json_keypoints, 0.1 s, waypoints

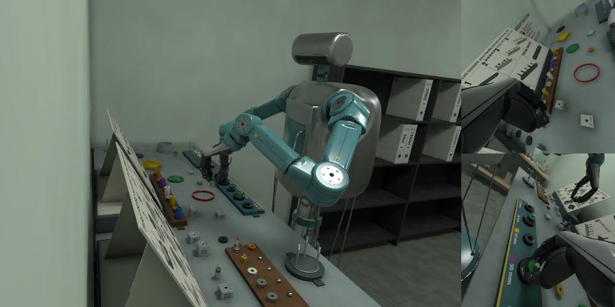R 358 -143 42, 0 0 -100, 27 96 0, 22, tips 15 27 124, 24 64 126, 6 64 125. L 452 197 164, 0 0 -100, -86 50 0, 9, tips 16 -33 124, 24 -57 126, 6 -58 125. Base. Camera 579 1152 514, -17 -95 -26, -98 15 10
{"right": {"points": [358.1, -143.7, 161.9, 352.8, -163.7, 41.8, 364.2, -123.2, 41.9], "thumb": [15.1, 27.0, 124.3], "index": [23.9, 64.0, 125.8], "middle": [6.3, 63.9, 124.8]}, "left": {"points": [451.8, 197.2, 284.4, 439.0, 204.1, 164.3, 464.2, 189.5, 164.4], "thumb": [15.8, -33.3, 124.2], "index": [23.6, -56.7, 125.7], "middle": [6.2, -58.1, 124.6]}, "base": [0.0, 0.0, 0.000]}

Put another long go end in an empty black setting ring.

{"right": {"points": [357.3, -143.7, 160.1, 353.7, -156.7, 40.1, 361.1, -130.5, 40.2], "thumb": [17.3, 36.1, 122.2], "index": [23.4, 58.9, 124.7], "middle": [5.6, 60.9, 123.8]}, "left": {"points": [447.0, 191.0, 284.3, 437.7, 195.6, 164.4, 455.1, 185.7, 164.3], "thumb": [16.8, -48.3, 119.2], "index": [22.2, -48.6, 122.5], "middle": [5.5, -50.9, 121.5]}, "base": [0.3, -0.6, 0.000]}
